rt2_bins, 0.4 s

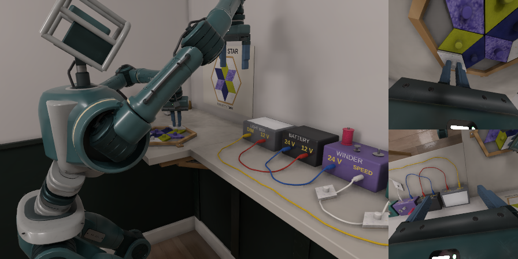R 488 -110 298, 0 0 -100, 0 100 0, 110. L 412 193 39, 15 23 -96, -84 54 0, 13. Base. Camera -94 -894 373, 46 84 -29, 87 -49 -3

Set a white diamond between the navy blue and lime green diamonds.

0 128 128 128 128 128 128 0 128 128 122 128 128 128 235 128 128 128
